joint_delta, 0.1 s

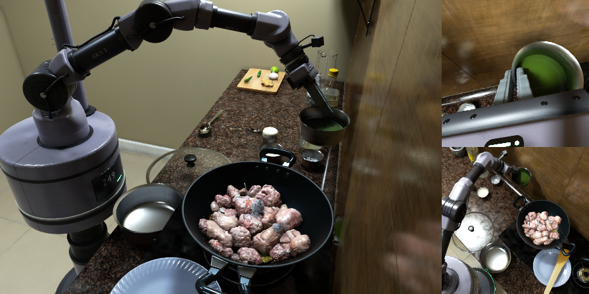R joints -23 54 48 -49 56 25, 767 202 333, 65 -17 -74, -6 -98 18, 9. Torso joints 203. Camera 754 -688 764, -26 79 -55, 95 32 1

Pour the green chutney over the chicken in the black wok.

R541401647547417511492
